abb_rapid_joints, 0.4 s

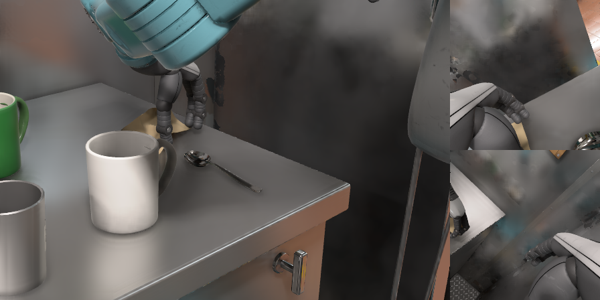R joints 20 -5 -27 130 -14 -115 18, 398 -97 216, 0 0 -100, 100 0 0, 96, tips 15 -12 123, 21 106 124, 4 106 125. L joints 48 25 -57 64 83 -58 -53, 498 120 23, -6 -3 -100, -30 95 -1, 62, tips 15 -10 125, 21 -85 125, 4 -88 125. Torso joints 464. Camera -209 740 400, 65 -65 -40, -70 -71 2
T_ROB_R: MoveAbsJ [20.0,-5.0,-26.8,130.4,-14.0,-114.7,18.3], vmax, fine, tool0;
T_ROB_R: g_MoveTo 96.0;
T_ROB_R: Set_thumb [15.0,-12.0,123.1];
T_ROB_R: Set_index [21.2,105.6,124.3];
T_ROB_R: Set_middle [4.0,106.3,125.3];
T_ROB_L: MoveAbsJ [47.5,25.1,-57.1,63.7,82.5,-57.8,-53.1], vmax, fine, tool0;
T_ROB_L: g_MoveTo 62.2;
T_ROB_L: Set_thumb [15.1,-9.5,125.0];
T_ROB_L: Set_index [20.6,-85.1,125.4];
T_ROB_L: Set_middle [4.1,-88.2,125.0];
Set_torso [464.5];

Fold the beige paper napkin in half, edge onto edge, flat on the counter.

T_ROB_R: MoveAbsJ [20.0,-5.0,-26.7,130.4,-14.0,-114.6,18.3], vmax, fine, tool0;
T_ROB_L: MoveAbsJ [48.2,32.7,-55.9,77.8,79.3,-59.0,-44.0], vmax, fine, tool0;
T_ROB_L: g_MoveTo 78.7;
T_ROB_L: Set_thumb [15.1,0.5,124.0];
T_ROB_L: Set_index [20.6,-93.2,125.2];
T_ROB_L: Set_middle [4.1,-93.6,125.0];
